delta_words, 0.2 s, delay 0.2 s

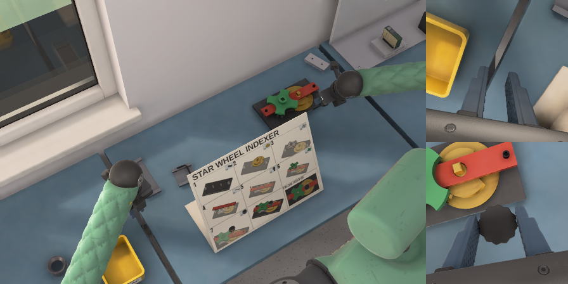R 367 1558 1183, -21 88 41, 88 0 47, 42. L -243 1485 720, 0 100 0, 75 0 67, 22. Base. Camera 1647, -1 84 54, 100 1 0

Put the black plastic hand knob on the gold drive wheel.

R left 68 up 14 away 47 ccw 3 close 10 L right 0 tipaway 0
